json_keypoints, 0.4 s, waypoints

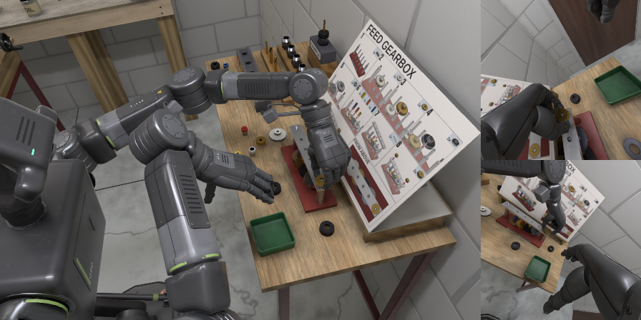R 437 9 210, 0 0 -100, 100 0 0, 96, tips 15 -12 123, 21 106 124, 4 106 125, -13 107 122, -28 104 102. L 636 83 108, -1 1 -100, -25 97 1, 14, tips 14 -26 124, 15 -67 126, 6 -43 74, -10 -41 66, -21 -39 59. Base. Camera 440 -418 782, 2 67 -74, 98 -14 -10
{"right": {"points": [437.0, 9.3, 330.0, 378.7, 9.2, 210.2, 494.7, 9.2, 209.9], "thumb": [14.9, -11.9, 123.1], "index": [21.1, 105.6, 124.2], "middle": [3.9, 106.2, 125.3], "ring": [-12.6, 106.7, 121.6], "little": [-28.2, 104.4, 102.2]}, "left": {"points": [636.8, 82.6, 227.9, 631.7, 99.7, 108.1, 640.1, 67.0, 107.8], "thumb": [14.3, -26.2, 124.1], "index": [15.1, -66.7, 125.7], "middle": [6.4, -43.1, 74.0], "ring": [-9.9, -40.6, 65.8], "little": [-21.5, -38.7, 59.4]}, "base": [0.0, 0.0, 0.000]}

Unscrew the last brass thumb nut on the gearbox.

{"right": {"points": [437.2, 9.9, 330.0, 379.0, 9.8, 210.1, 495.0, 9.8, 209.9]}, "left": {"points": [635.9, 83.9, 228.0, 628.0, 90.4, 108.0, 644.2, 78.7, 108.0], "thumb": [16.3, -41.2, 120.1], "index": [17.1, -50.7, 120.7], "middle": [6.4, -43.2, 68.7], "ring": [-9.9, -40.6, 60.7], "little": [-20.3, -39.9, 55.8]}}
